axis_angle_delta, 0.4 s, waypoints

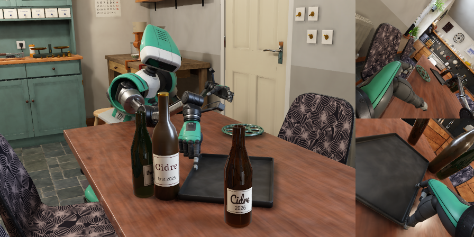R 658 -683 765, 5 1 -100, 18 -98 0, 72, tips 11 -11 123, 19 108 123, 6 43 75, -10 40 66, -22 39 59. L 543 51 854, -3 -99 -13, -100 3 -3, 96, tips 15 12 123, 21 -106 124, 4 -106 125, -13 -107 122, -28 -104 102. Camera 1048 -1852 1238, -35 90 -25, 93 36 -3

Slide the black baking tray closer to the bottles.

right position: -1.9 -0.2 -0.1; rotation: -0.21 0.67 -0.71 5.1; gripper: 6.9; thumb: 2.0 0.1 0.0; index: -1.2 0.2 -0.3; middle: 0.0 0.0 0.0; ring: 0.0 0.0 -0.1; little: 0.0 0.0 0.0
left position: -0.1 -0.1 0.0; rotation: 0.15 -0.65 -0.75 0.1
